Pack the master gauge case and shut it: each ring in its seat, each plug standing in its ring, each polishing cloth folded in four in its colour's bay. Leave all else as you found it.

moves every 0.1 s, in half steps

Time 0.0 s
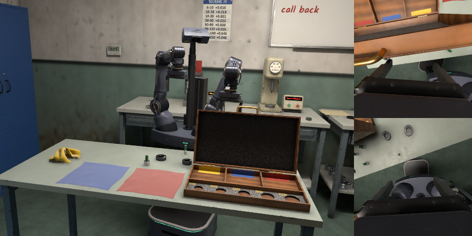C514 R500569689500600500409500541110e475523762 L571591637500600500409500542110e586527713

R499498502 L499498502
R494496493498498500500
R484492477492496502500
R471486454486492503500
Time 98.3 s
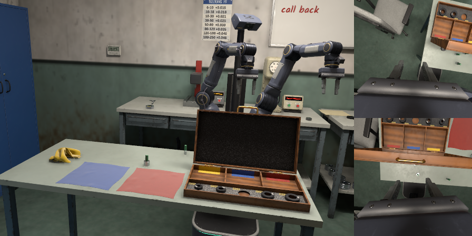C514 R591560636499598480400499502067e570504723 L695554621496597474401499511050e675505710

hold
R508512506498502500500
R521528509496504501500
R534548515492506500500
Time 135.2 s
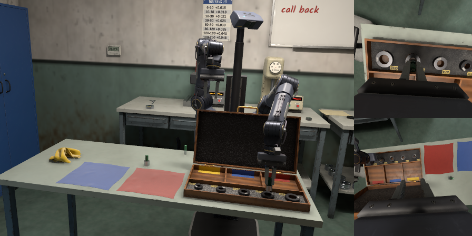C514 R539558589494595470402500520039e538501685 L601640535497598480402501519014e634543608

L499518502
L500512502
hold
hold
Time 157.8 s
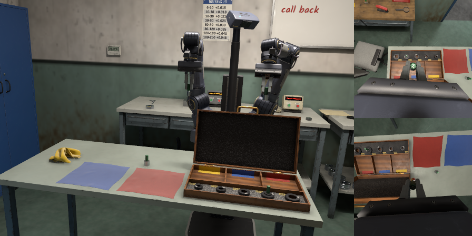C514 R514550597498599485401500514013e524502683 L596547565485584448404500527015e651504660

R505504485 L490512492
R511512467 L479528482
R519522440500498500500 L469552466500502500500
R525532422 L461574458500504500500
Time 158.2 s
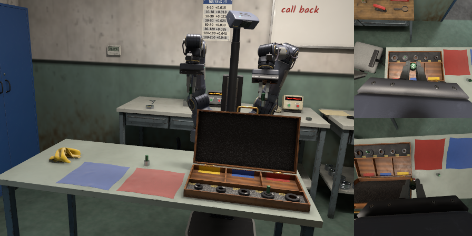C514 R517554587498599485401500513013e528504676 L591555560485584448404500528015e647505655

R524544418500498500500 L466584459
R521554425500496500500 L472582470
R518560438 L480580478
R517566449 L485582481
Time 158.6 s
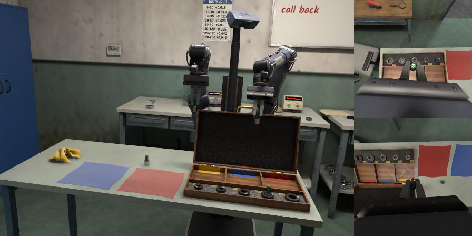C514 R521566572498599486401500512013e532510660 L586573553484584448404500529015e642508646

R515570458 L486588483
R514576464 L486590483
R514584470 L485592481
R510590473 L485592481
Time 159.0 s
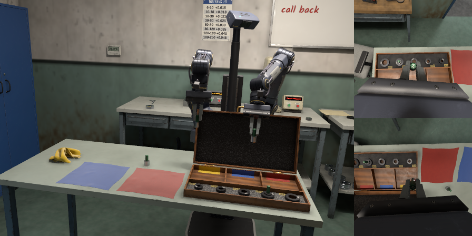C514 R524583564498599486401500512013e535516651 L583592548484584448404500529015e637512638

R508592473e515534458 L485590479
R508592471 L485588479
R510592471 L486588477
R510590471 L487590478
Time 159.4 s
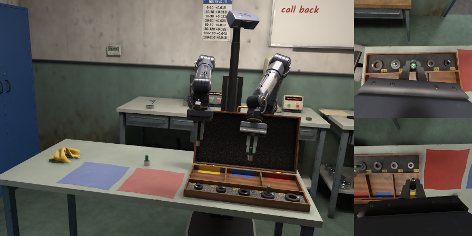C514 R525602558498599486401500512013e537523643 L580611543484584448404500529015e629519629

R510590473 L487592480
R510590473 L488590482
R508592473 L489574486
R508588473 L492552492
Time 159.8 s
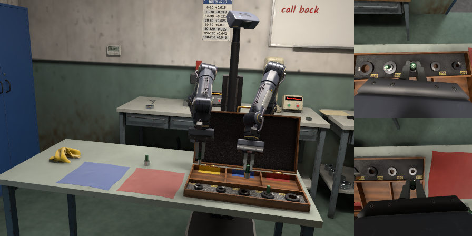C514 R527622552498599486401500512013e538533634 L578629539484584448404500529015e621528621

R506570480 L495524497
R507550486
R504524493
hold
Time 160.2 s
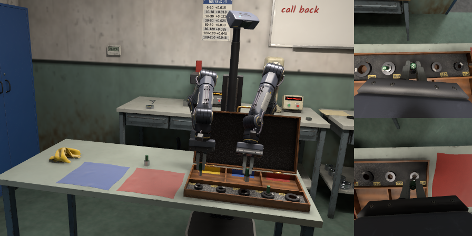C514 R528631549498599485401500512013e539541629 L577631539484584448404500529015e619529619

hold
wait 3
R500496502
L500496502
hold
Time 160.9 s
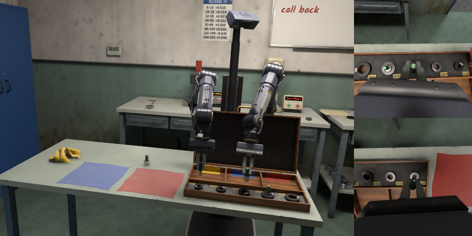C514 R528631549498599485401500512013e538541629 L577630539484584448404500529015e619529619

hold
hold
R497510505 L499512504
R496524507 L495526505
R496538507 L493538506
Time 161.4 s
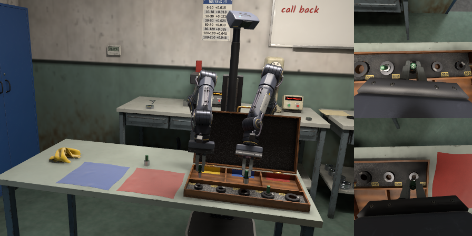C514 R528634549498599485401500512013e538542628 L577634539484584448404500529015e617531619

R495540505 L495538505
R497536505 L497534505
R501526504 L499522502
R503516503 L499514502
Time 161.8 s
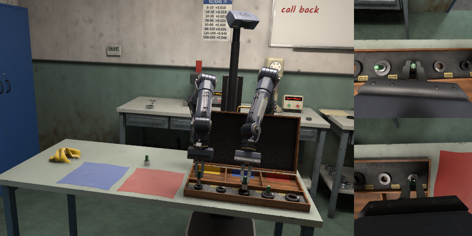C514 R527641550498599485401500512013e538545627 L576641540484584448404500529015e613534617

R500510502 L500510502
L500506502
R500500502
hold
hold
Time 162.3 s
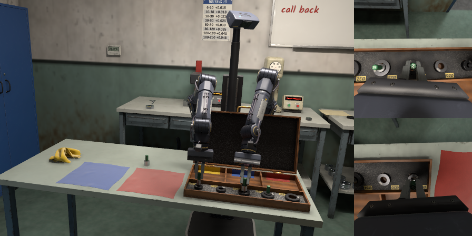C514 R527642549498599485401500512013e538546626 L576642540484584448404500529015e612535617

R500500502 L500500502
R500504502 L500502502
R500504502 L500502502
R500502502 L500502502
